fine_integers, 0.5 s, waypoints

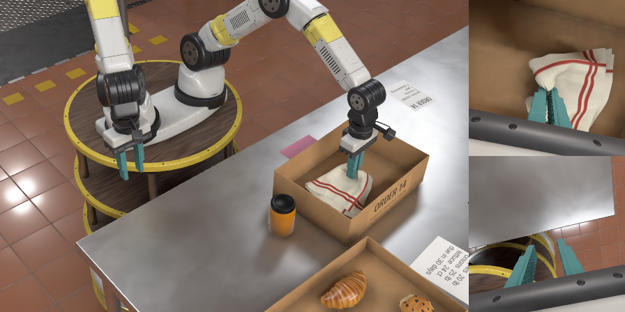R 354 -309 143, 0 0 -100, 0 -100 0, 36. L 671 209 53, 0 0 -100, 7 -100 0, 6. Camera 1465 -942 1281, -57 50 -65, 65 76 1
35436,-30918,14288,-31413,74,8,3639,67056,20884,5290,31390,1166,5,623

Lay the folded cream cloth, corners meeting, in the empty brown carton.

35442,-30935,14281,-31405,77,6,3691,66893,23477,13386,31384,1152,4,658
